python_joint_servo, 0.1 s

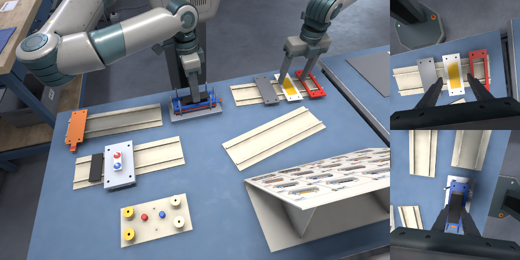R joints 84 25 -87 132 -102 93 15, 447 -44 80, 14 5 -99, -99 -1 -14, 35. L joints 86 68 -93 133 -96 86 61, 434 333 54, 0 0 -100, 7 100 0, 76. Torso joints 660. Base. Camera 954 -119 603, -56 7 -82, 20 98 -5
right.servo_j([1.466, 0.436, -1.513, 2.296, -1.785, 1.629, 0.260])
right.gripper.move(0.035)
left.servo_j([1.497, 1.184, -1.617, 2.322, -1.672, 1.503, 1.073])
left.gripper.move(0.076)
torso.move(0.660)
base.move(0.000, 0.000, 0.000)

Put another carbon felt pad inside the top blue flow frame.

right.servo_j([1.464, 0.440, -1.515, 2.296, -1.789, 1.627, 0.257])
right.gripper.move(0.029)
